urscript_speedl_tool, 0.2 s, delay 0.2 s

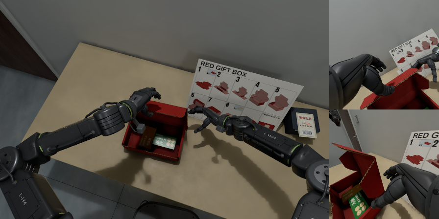R 118 860 313, -72 67 -15, -21 0 98, 72, tips 12 -4 105, 17 81 105, 3 82 105, -11 82 103, -23 82 89. L -36 704 315, 41 91 11, -33 26 -90, 50, tips 13 -8 104, 18 -71 106, 3 -71 105, -11 -71 102, -23 -72 92. Base. Camera 1027, 0 92 39, 100 0 0

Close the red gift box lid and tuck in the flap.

speedl(in_tool([0.000, 0.000, 0.000, 0.00, 0.00, 0.00]), a=5) # right
rq_move(27) # right
set_thumb([0.000, 0.000, 0.000]) # right
set_index([0.000, 0.000, 0.000]) # right
set_middle([0.000, 0.000, 0.000]) # right
set_ring([0.000, 0.000, 0.000]) # right
set_little([0.000, 0.000, 0.000]) # right
speedl(in_tool([-0.012, -0.056, 0.073, 0.01, 0.00, -0.02]), a=5) # left
rq_move(97) # left
set_thumb([0.000, 0.000, 0.000]) # left
set_index([0.000, 0.000, 0.000]) # left
set_middle([0.000, 0.000, 0.000]) # left
set_ring([0.000, 0.000, 0.000]) # left
set_little([0.000, 0.000, 0.000]) # left
set_base([0.000, 0.000, 0.00])
